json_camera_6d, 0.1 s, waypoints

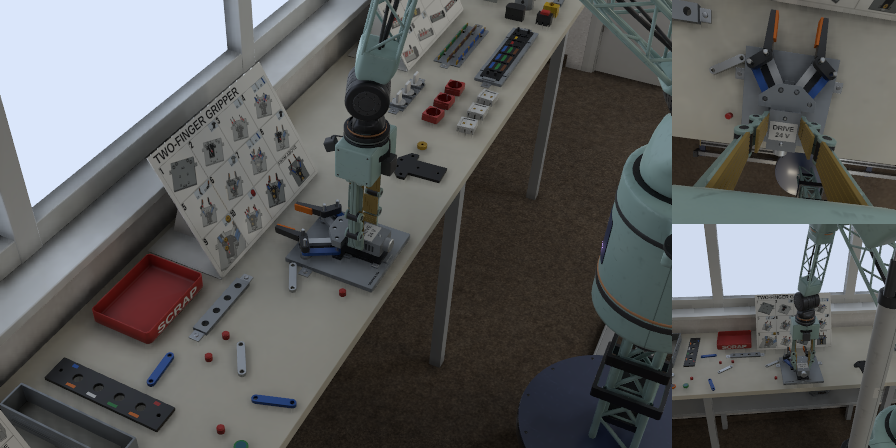R 58 11 1891, -1 76 65, 46 -57 68, 55. Base. Camera 2105, 0 -76 -65
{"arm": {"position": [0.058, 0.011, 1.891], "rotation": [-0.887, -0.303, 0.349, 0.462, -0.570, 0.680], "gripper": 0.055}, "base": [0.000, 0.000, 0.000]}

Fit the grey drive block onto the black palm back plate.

{"arm": {"position": [0.056, 0.023, 1.903], "rotation": [-0.892, -0.292, 0.346, 0.453, -0.576, 0.681], "gripper": 0.046}, "base": [0.000, 0.000, 0.001]}
